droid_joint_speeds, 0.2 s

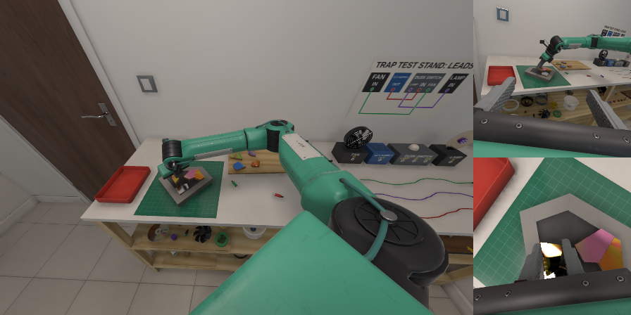R joints 78 34 -89 99 -125 73 64, 676 -122 926, 45 5 -89, 9 -100 -1, 31. L joints -12 34 51 125 127 -87 137, 364 394 1133, 43 -90 -7, -90 -43 2, 110. Torso joints 654. Base. Head -37 41. Camera 122 -49 1453, 60 -46 -66, -61 -79 0

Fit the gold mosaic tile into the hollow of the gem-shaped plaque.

[-0.05, -0.11, -0.02, -0.09, -0.07, -0.03, 0.04, 0.82, 0.00, 0.00, 0.00, 0.00, 0.00, 0.00, 0.00, 0.00, 0.000, 0.000, 0.000, 0.00, 0.00, 0.00]
